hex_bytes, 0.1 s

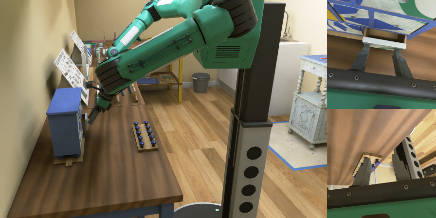R -186 492 1399, 37 86 -34, 67 1 74, 41. L -326 544 1177, -54 83 -12, -22 0 98, 46. Base. Camera 625, 0 39 92, 100 -1 0

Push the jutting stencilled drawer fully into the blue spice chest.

800800800800800800A0981980180F800800800948800800800
